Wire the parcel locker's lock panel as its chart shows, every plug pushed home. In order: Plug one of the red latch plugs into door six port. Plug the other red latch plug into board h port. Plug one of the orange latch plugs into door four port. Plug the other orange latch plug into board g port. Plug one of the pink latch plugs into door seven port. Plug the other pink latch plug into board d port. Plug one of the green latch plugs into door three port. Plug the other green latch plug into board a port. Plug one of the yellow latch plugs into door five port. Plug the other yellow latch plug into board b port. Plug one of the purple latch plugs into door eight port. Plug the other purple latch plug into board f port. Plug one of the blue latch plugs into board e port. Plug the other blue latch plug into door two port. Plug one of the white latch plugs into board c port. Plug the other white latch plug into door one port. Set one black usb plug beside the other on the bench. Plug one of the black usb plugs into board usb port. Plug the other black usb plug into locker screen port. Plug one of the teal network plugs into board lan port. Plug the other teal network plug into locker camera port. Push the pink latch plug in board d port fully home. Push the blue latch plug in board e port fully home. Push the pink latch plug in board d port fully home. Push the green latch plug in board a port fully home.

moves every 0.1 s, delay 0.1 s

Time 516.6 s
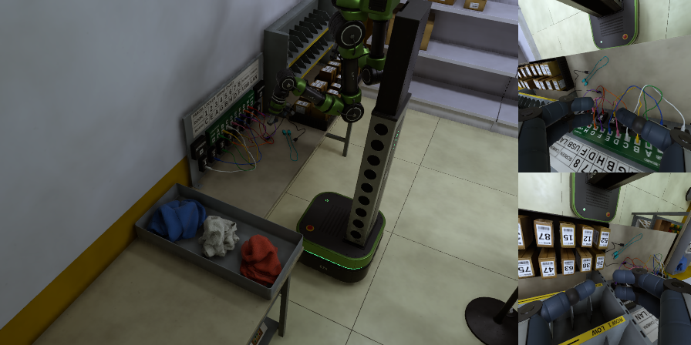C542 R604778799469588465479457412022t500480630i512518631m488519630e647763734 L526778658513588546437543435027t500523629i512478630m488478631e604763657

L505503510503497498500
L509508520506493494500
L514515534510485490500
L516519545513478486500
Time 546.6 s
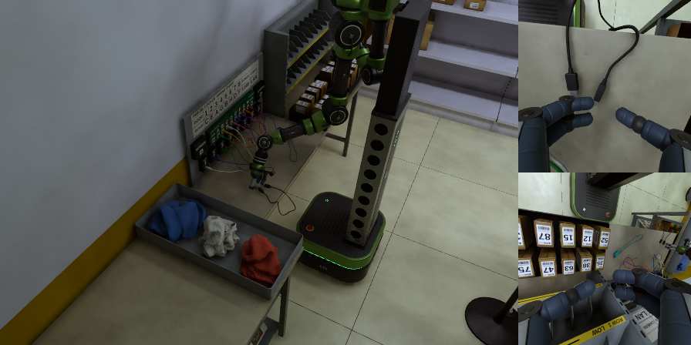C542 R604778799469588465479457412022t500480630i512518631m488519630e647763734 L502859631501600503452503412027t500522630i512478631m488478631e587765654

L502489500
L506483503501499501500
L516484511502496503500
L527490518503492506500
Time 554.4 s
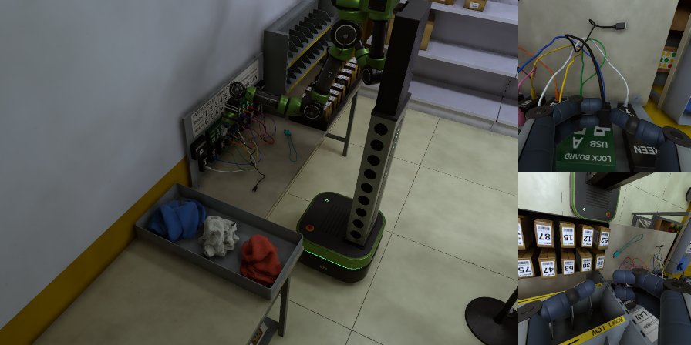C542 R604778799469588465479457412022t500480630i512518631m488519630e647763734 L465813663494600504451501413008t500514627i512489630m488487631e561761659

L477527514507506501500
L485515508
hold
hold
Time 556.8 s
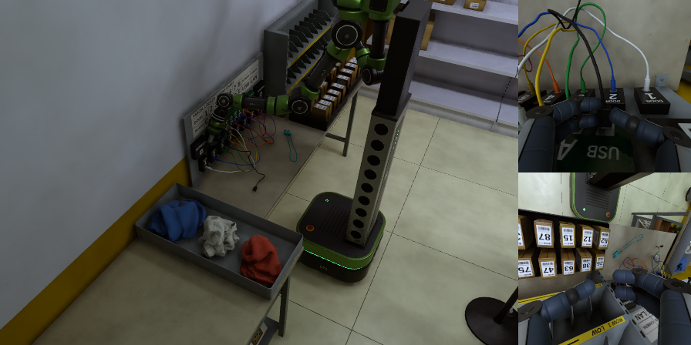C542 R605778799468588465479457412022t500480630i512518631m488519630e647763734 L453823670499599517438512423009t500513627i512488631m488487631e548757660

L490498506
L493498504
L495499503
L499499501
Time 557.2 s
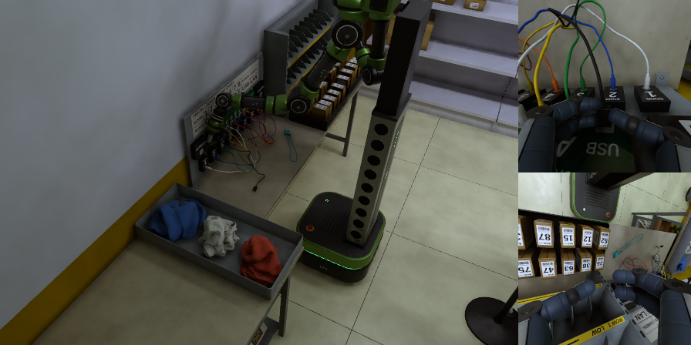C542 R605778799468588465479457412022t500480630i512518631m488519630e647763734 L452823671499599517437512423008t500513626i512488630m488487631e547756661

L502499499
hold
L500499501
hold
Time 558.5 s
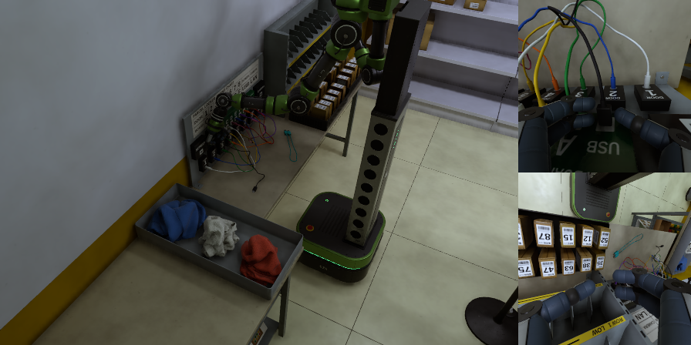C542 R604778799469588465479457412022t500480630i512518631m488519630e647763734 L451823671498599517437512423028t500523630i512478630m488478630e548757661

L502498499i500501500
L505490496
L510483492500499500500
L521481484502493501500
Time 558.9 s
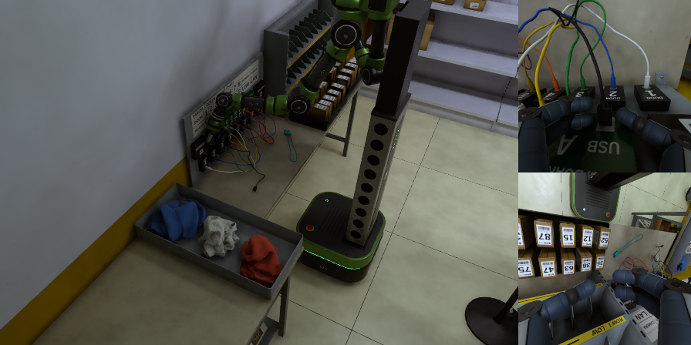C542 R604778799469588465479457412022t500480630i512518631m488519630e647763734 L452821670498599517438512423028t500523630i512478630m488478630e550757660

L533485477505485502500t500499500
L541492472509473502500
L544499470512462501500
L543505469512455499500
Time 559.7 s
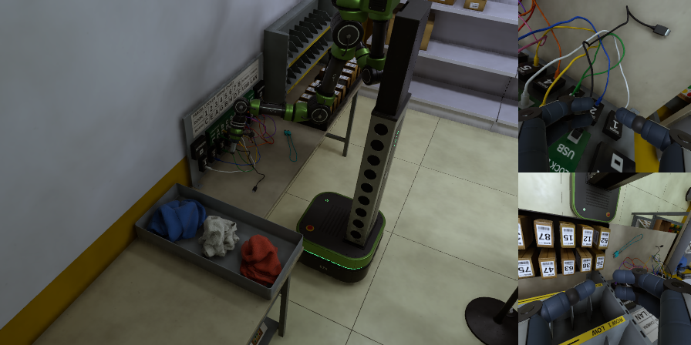C542 R604778799469588465479457412022t500480630i512518631m488519630e647763734 L476820653478594527512530405027t500522630i512478630m488478630e573764654

L535510474503449495500
L536513474501449494500
L536516474498449492500
L536525474494450490500
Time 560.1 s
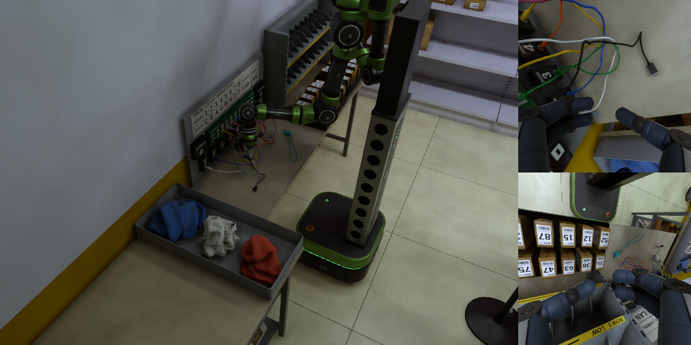C542 R604778799469588465479457412022t500480630i512518631m488519630e647763734 L486824645471594516558531425027t500522630i512478630m488478630e578765654

L534535474492453488500
L528550479492464484500
L519561484493475481500
L511563491496486484500
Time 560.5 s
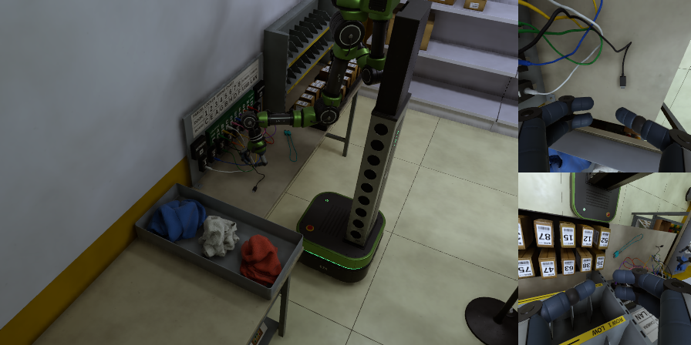C542 R604778799469588465479457412022t500480630i512518631m488519630e647763734 L496837637482598497591515460027t500522630i512478630m488478630e573764653

L505558496
L503548499
L503537500
L503522500
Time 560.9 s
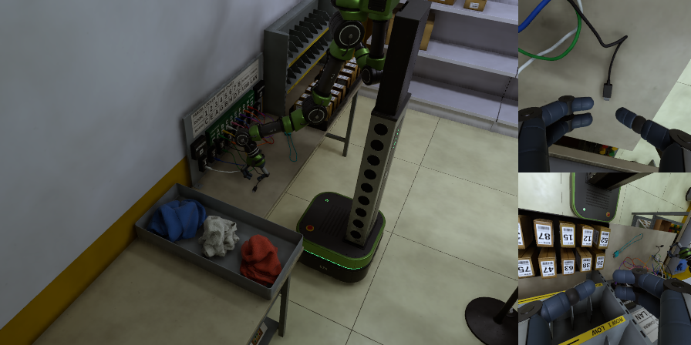C542 R604778799469588465479457412022t500480630i512518631m488519630e647763734 L498856635494600493595503468027t500522630i512478630m488478630e562762652

hold
hold
hold
L500500500
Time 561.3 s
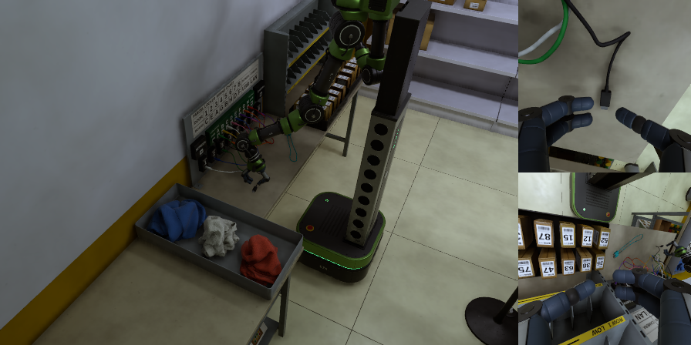C542 R604778799469588465479457412022t500480630i512518631m488519630e647763734 L498860635494600493595504468027t500522630i512478630m488478630e560761652

hold
hold
L501507500
L502515500
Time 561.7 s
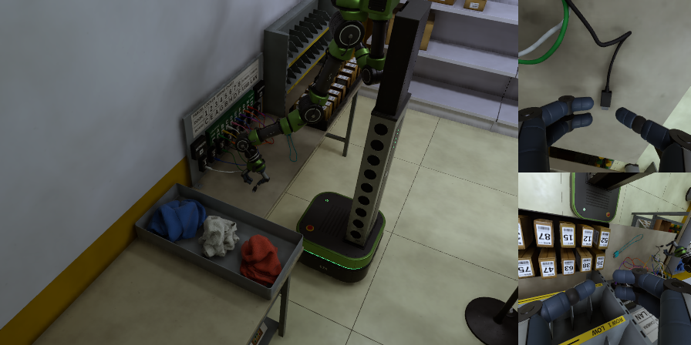C542 R604778799469588465479457412022t500480630i512518631m488519630e647763734 L498860635494600493595504468027t500522630i512478630m488478630e560761652

L503521500
L502522500
L501520500
L501516500
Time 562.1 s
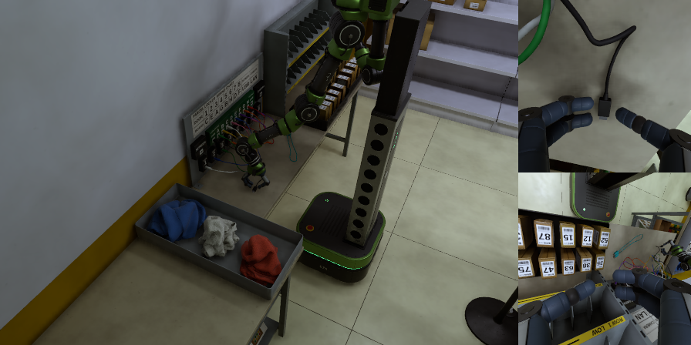C542 R604778799469588465479457412022t500480630i512518631m488519630e647763734 L499867635494600493595504468027t500522630i512478630m488478630e554759651

L501511500
L502507500
Lt500496501i500505500m500505500
hold
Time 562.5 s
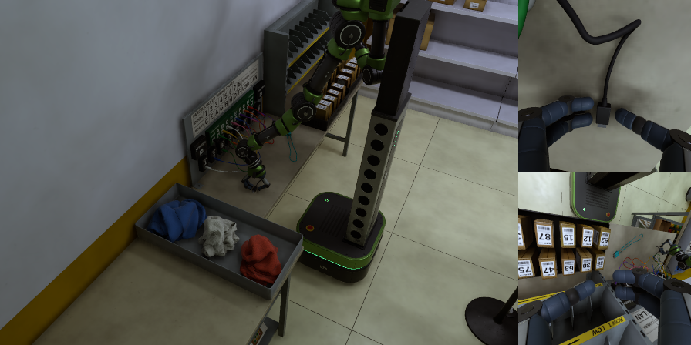C542 R605778799468588465479457412022t500480630i512518631m488519630e647763734 L499869635494600493595503468025t500521628i512479630m488479630e551758651

L500505501
Lt500497502i500504500m500505500
Li500504501m500505500
Lt500498502i500504501
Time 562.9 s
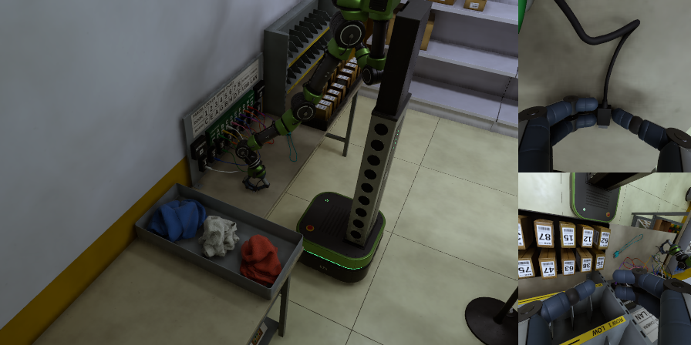C542 R605778799469588465479457412022t500480630i512518631m488519630e647763734 L499869636494600493595503468015t500516627i512484630m488485631e551758651

Lt500503502i500501501m500500501
L501505500t500498500i500502499m500502498
Lt500493497i500505497m500506496
Lt500490495i500507496m500509495
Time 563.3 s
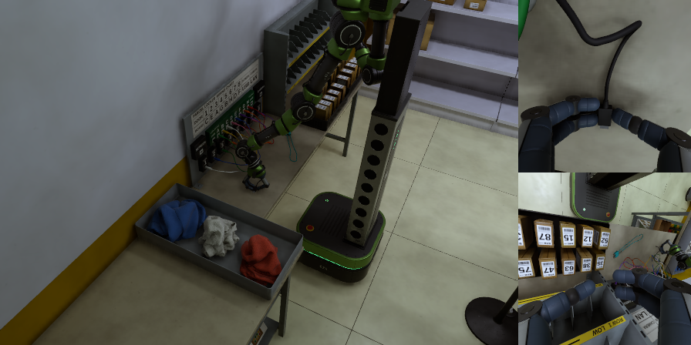C542 R605778799469588465479457412022t500480630i512518631m488519630e647763734 L499870636494600493595503468013t500516626i512486629m488486630e551758651

L500503500m500508496
L499501500t500492497i500507498
L499499500
L499497500
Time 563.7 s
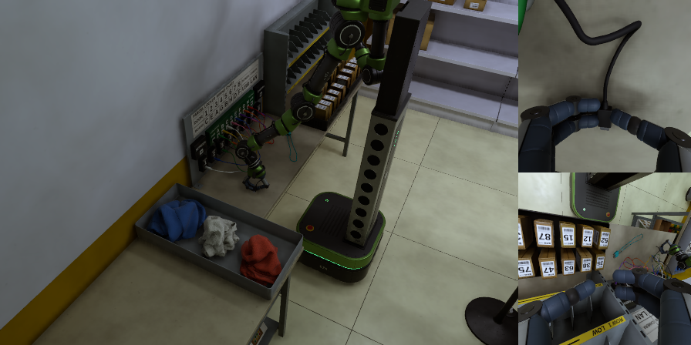C542 R604778799469588465479457412022t500480630i512518631m488519630e647763734 L498870636494600493595504468011t500515626i512486629m488487630e551758651

L500495499
L501492499
L502491499t500496499i500505498m500505498
L502493500
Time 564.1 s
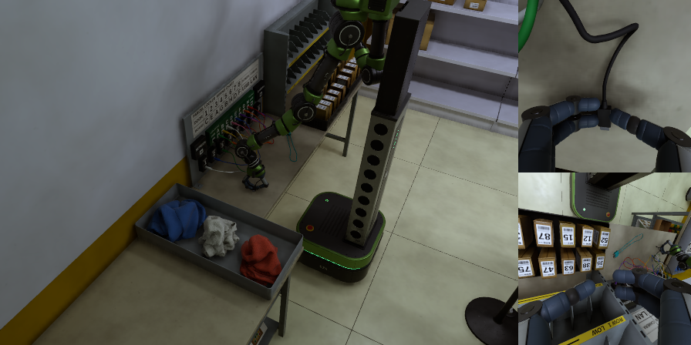C542 R604778799469588465479457412022t500480630i512518631m488519630e647763734 L498868635494600493595504468011t500514626i512486630m488486630e553759651

hold
Lt500494498i500506497m500506497
hold
hold
L499491498t500492496i500508496m500508496
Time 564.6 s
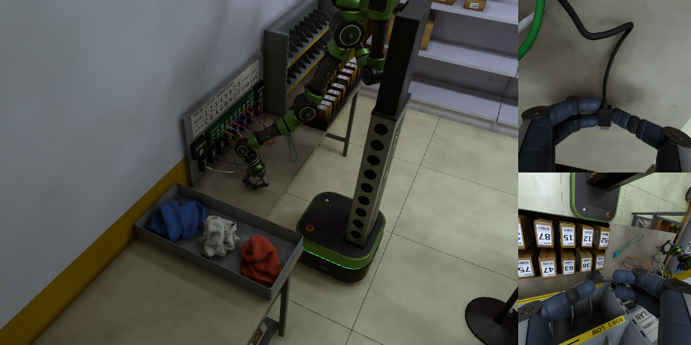C542 R604778799469588465479457412022t500480630i512518631m488519630e647763734 L498867636494600493595504468011t500514627i512486630m488486630e554759651

L496481495500501501500
L492469492502504508500t500491495m500509496
L487460491503509515500i500509496
L482454490505518519500i500510495
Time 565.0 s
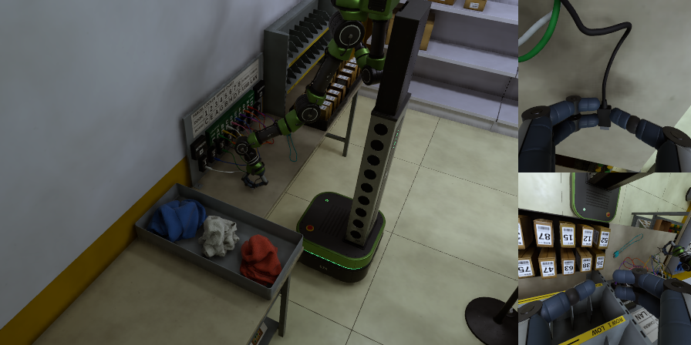C542 R604778799469588465479457412022t500480630i512518631m488519630e647763734 L496861634489599494594508466011t500514627i512486630m488486630e563762651

L475450489506526521500t500490494i500511494m500511494
L471452490506534518500t500488493i500512493
L469456491504538515500m500512493
L469461494500540511500
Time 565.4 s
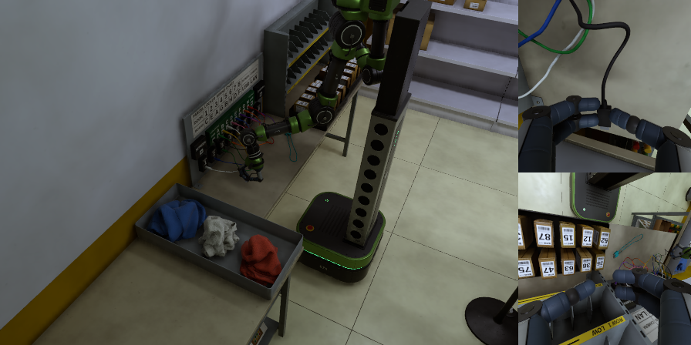C542 R604778799469588465479457412022t500480630i512518631m488519630e647763734 L486844631468594510572532438010t500513626i512486630m488486631e573764651

L469465496497541508500t500492496i500510494m500510495
L470468499495541506500t500493497i500509495m500509496
L470471502494541504500
L470473505492541503500m500509495
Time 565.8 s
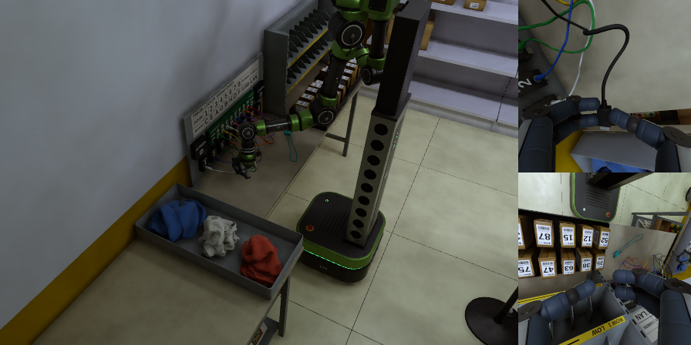C542 R604778799469588465479457412022t500480630i512518631m488519630e647763734 L476833631468592522534533412010t500514627i512486630m488486631e571764651

L469475508490541502500t500492496i500510494
L468476510489541501500t500490495i500511494m500511494
L468477513488540499500t500489494i500512493m500512493
L465478515487540498500t500488493i500513492
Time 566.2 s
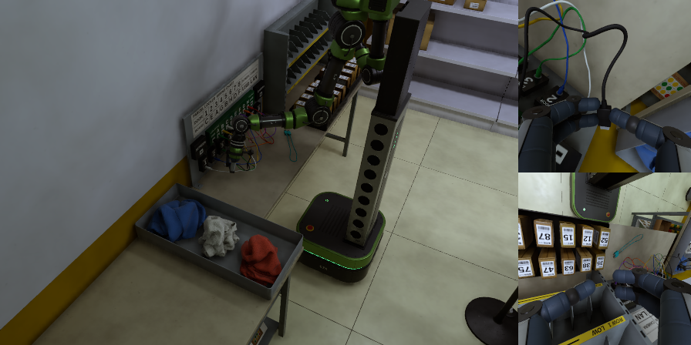C542 R604778799469588465479457412022t500480630i512518631m488519630e647763734 L466826633477594524495524403010t500514627i512486630m488487631e564762651

L463480518486539497500
L460486521487536496500t500490495i500512493
L459494523489530495500t500492497i500511494m500510494
L463502521493520495500t500494498i500509495m500509495
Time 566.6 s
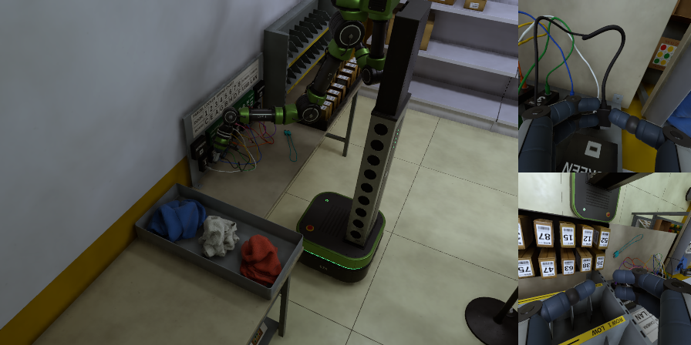C542 R604778799469588465479457412022t500480630i512518631m488519630e647763734 L454821639490598517454511412010t500513626i512486630m488487631e552758652

L471506517t500492496i500511493m500510494
L483506511499504499500t500490495i500512493m500511494
L492503506t500488493i500513492m500512493
Lt500492496i500510494m500510495
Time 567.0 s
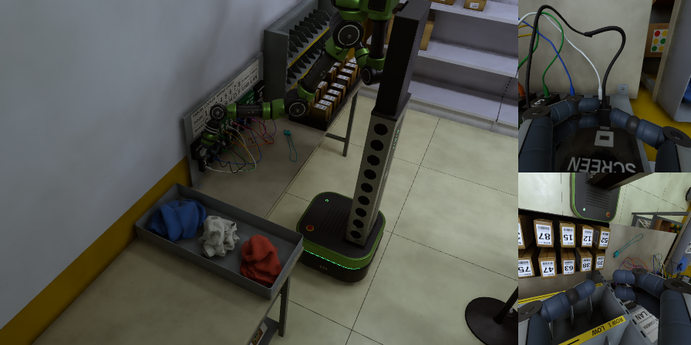C542 R604778799469588465479457412022t500480630i512518631m488519630e647763734 L445823644496599513443509418010t500514627i512486630m488487631e543754653

L501499500500500501500t500493497i500509494m500509495
hold
hold
L500499500
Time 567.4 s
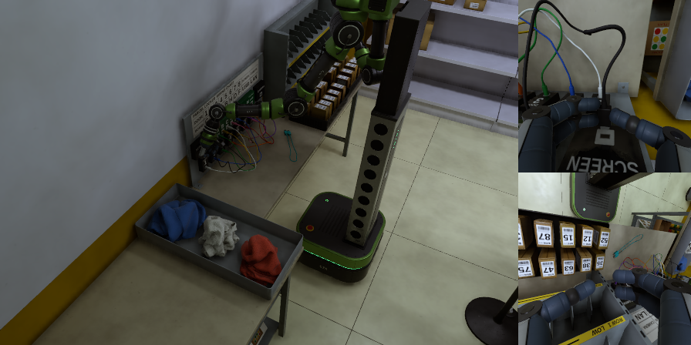C542 R604778799469588465479457412022t500480630i512518631m488519630e647763734 L445823644496599513443509418011t500514627i512486630m488487631e543754653

L497499501504501499500
L495499503507501497500
L494499503
L494499503
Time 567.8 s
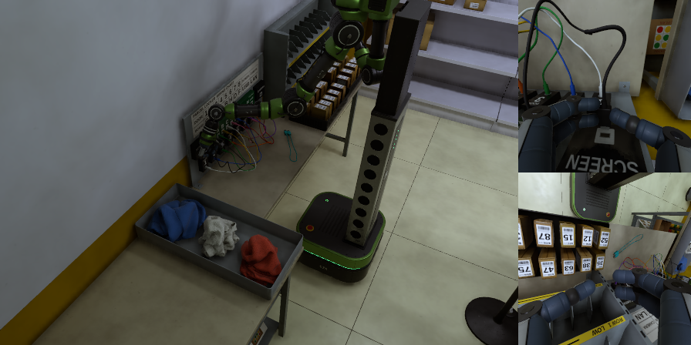C542 R604778799469588465479457412022t500480630i512518631m488519630e647763734 L443823645497598518443513419011t500514627i512486630m488487631e540753652

L496499503
L495498504
L495499504
L495499504
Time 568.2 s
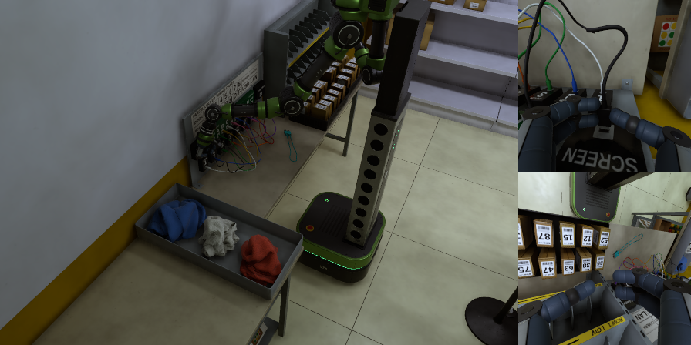C542 R604778799469588465479457412022t500480630i512518631m488519630e647763734 L441823646498598519443515419011t500514627i512486630m488487631e537751652

L494499504
L493498505t500492496i500510493
L491498505t500491495i500512493m500511494
L490498505t500489494i500513492m500512493
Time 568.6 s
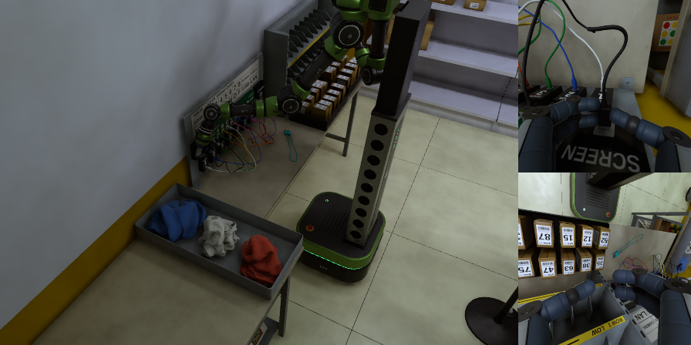C542 R605778799469588465479457412022t500480630i512518631m488519630e647763734 L440823647499598519443515419011t500514627i512486630m488487631e535750653

L490499505
hold
hold
L496498502
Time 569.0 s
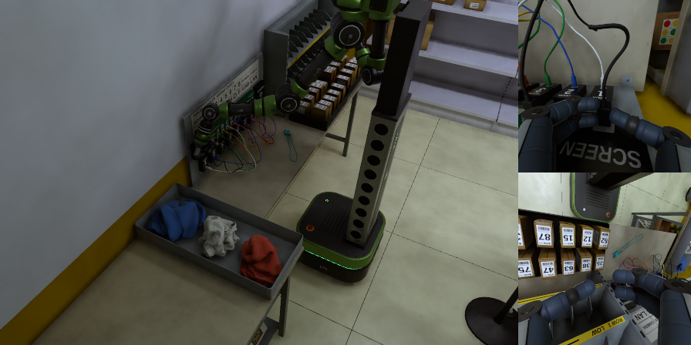C542 R605778799469588465479457412022t500480630i512518631m488519630e647763734 L439823648499598519443515419010t500513627i512486630m488487631e534749653

L500498500
L503498498
hold
L501499500
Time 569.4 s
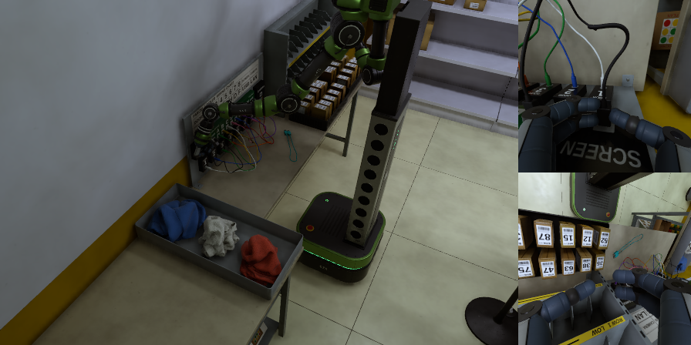C542 R604778799469588465479457412022t500480630i512518631m488519630e647763734 L439823648498598520443515419010t500513627i512486630m488487631e535750653

hold
hold
hold
Lt500491496i500512492
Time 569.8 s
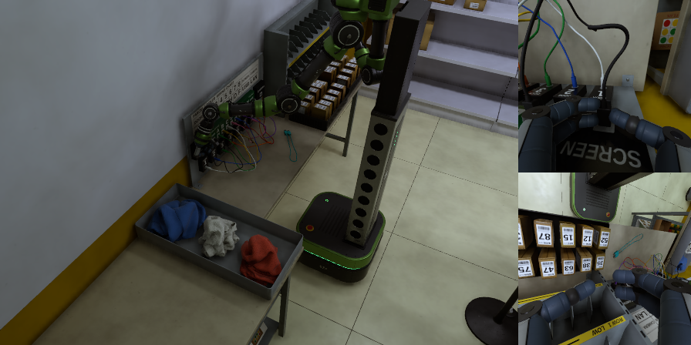C542 R604778799469588465479457412022t500480630i512518631m488519630e647763734 L439823648498598520443515419010t500514627i512486630m488487631e535750653

Lt500494498i500510494m500509495
hold
Lt500497499i500505497m500505498
Lt500500499i500501500m500501500
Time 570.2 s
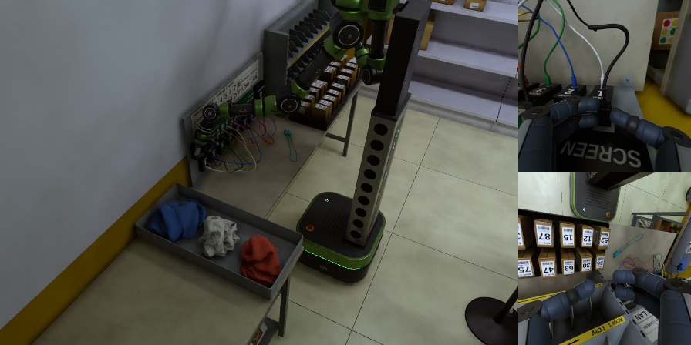C542 R604778799469588465479457412022t500480630i512518631m488519630e647763734 L439823648498598519443515419012t500515627i512486630m488486631e535750653

Lt500501499i500498500m500499500
Lt500502500i500497500m500497500
Lt500503500i500496500m500496499
Lt500506501i500494500m500493499
Lt500507501
Lt500504502m500496500
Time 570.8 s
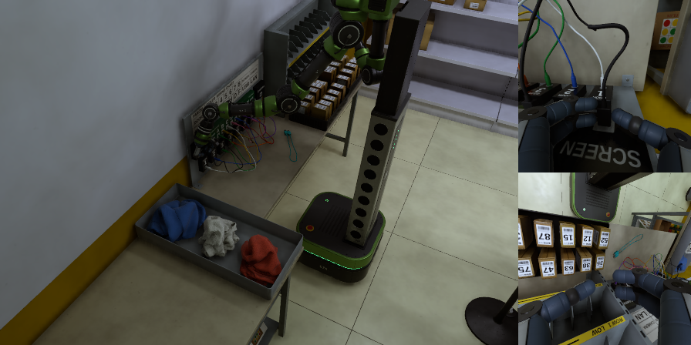C542 R604778799469588465479457412022t500480630i512518631m488519630e647763734 L439823648498598519443515419021t500519627i512481630m488481631e535750653

hold
hold
L503493498
L506484495
L513474492500500501500
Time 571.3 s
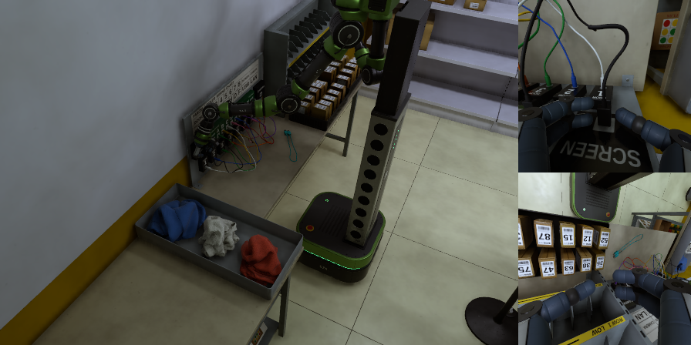C542 R604778799469588465479457412022t500480630i512518631m488519630e647763734 L439821647498598519443515419027t500522629i512478631m488478631e536750653

L524465490500500503500
L537464499500501506500
L550470516500503509500t500501500
L559479535500504510500
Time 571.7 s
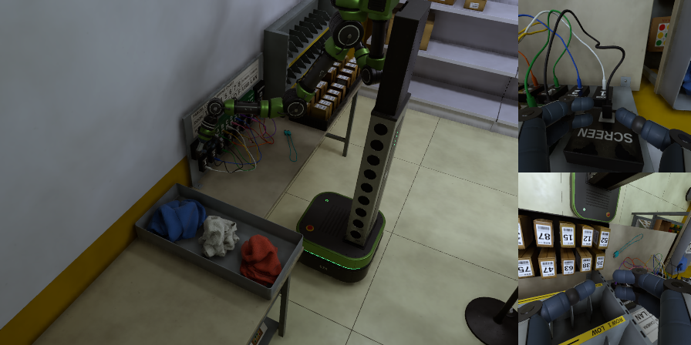C542 R604778799469588465479457412022t500480630i512518631m488519630e647763734 L447812645494598519442512419027t500522629i512478631m488478631e550758653

L562487548500506508500
L561493555500507505500
L559497559501508503500
L558499560501509502500
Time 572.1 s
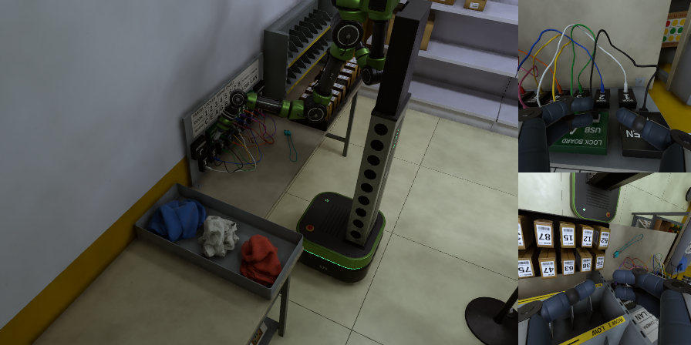C542 R604778799469588465479457412022t500480630i512518631m488519630e647763734 L466808661486597519436506423028t500523629i512478631m488478631e572764656

L558500560501510501500
L558500560501511500500
L558500560500512499500
L558500560500513499500
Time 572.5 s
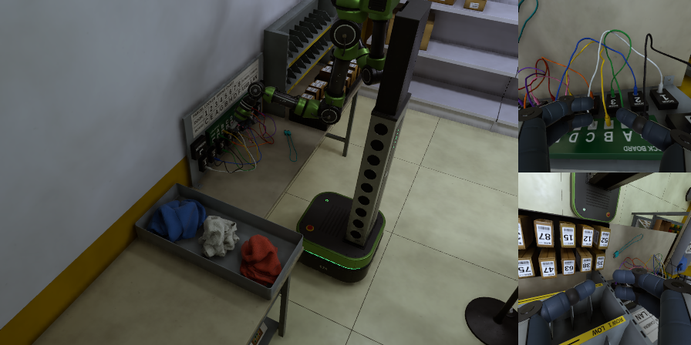C542 R604778799469588465479457412022t500480630i512518631m488519630e647763734 L484807680487597521428505431028t500523629i512478631m488478631e587765654

L558501560500513499500
L558501560500514500500
L558501560500515500500
L558500560501517500500
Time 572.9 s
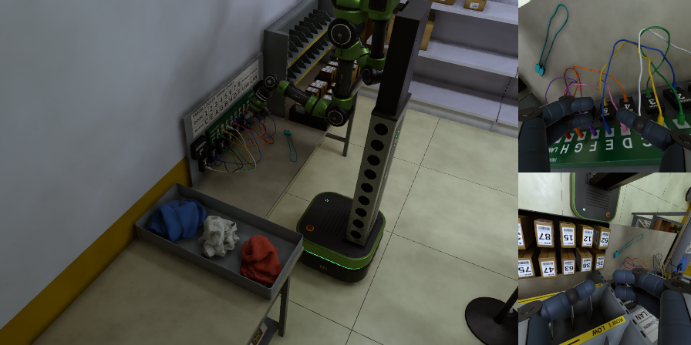C542 R604778799469588465479457412022t500480630i512518631m488519630e647763734 L503808700490597521419505442028t500523629i512478631m488478631e593765649

L558500560501517500500
L558500560501518500500
L558501560500518500500
L558503560500518500500
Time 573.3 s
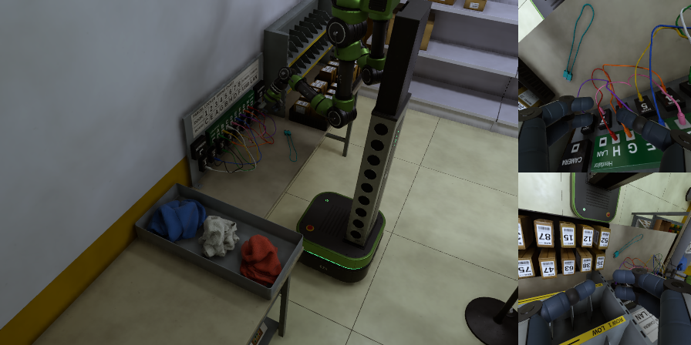C542 R604778799469588465479457412022t500480630i512518631m488519630e647763734 L521808720494597523409504458028t500523629i512478631m488478631e592765646

L557506560500517500500
L554516558497515499500
L549530552493513498500
L539547542490510497500
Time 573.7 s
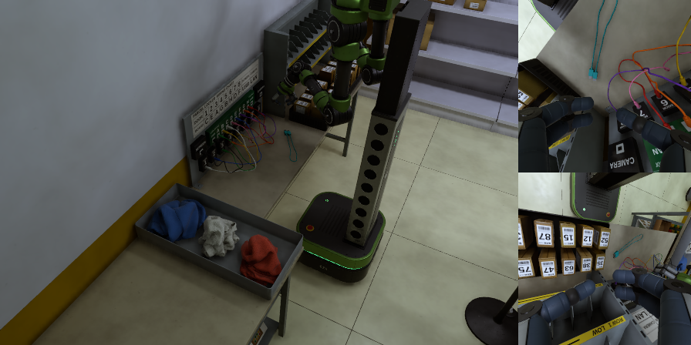C542 R604778799469588465479457412022t500480630i512518631m488519630e647763734 L541812741498598520403502477028t500523629i512478631m488478631e587765652

L527563529489506497500
L516574516491503497500
L508578507
L504575501
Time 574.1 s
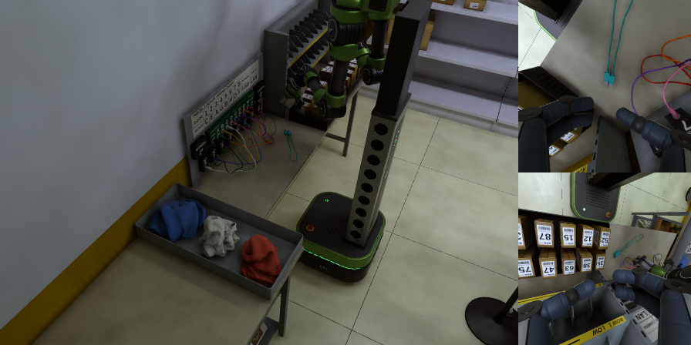C542 R604778800469588465479457412022t500480630i512518631m488519630e647763734 L548835748501600509402503482028t500523629i512478631m488478631e584765664

L502568499
L502557499
L502546498
L501531499
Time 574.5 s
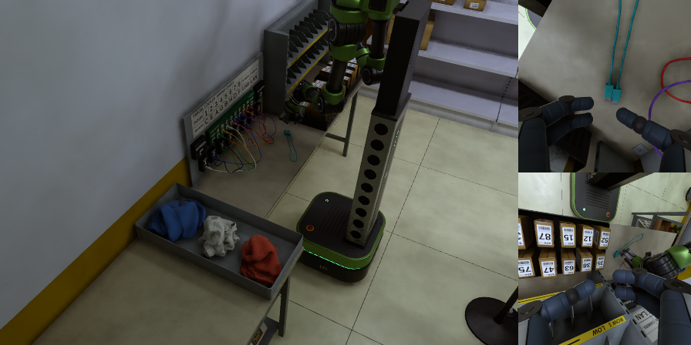C542 R604778799469588465479457412022t500480630i512518631m488519630e647763734 L548853748502600508402504482028t500523629i512478631m488478631e583764670

L501517498
hold
hold
L500500499
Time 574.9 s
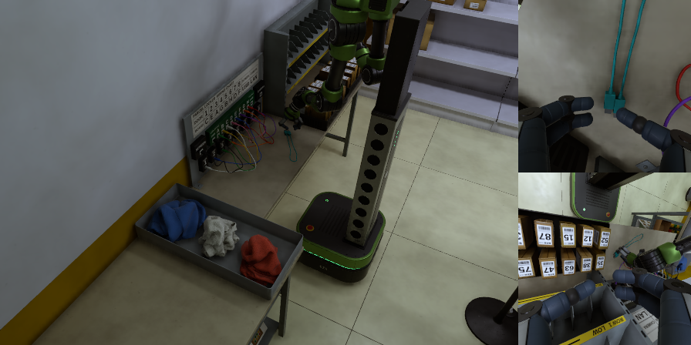C542 R604778800469588465479457412022t500480630i512518631m488519630e647763734 L548859748502600509402504482028t500523629i512478631m488478631e582763672

hold
hold
L501508499
L501516498
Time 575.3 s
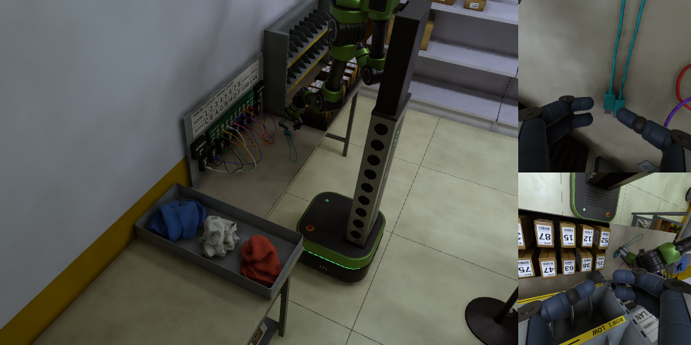C542 R604778799469588465479457412022t500480630i512518631m488519630e647763734 L548860748502600509402504482028t500523629i512478631m488478631e582763672

L501521498
L501521499
L501519499
L501516499
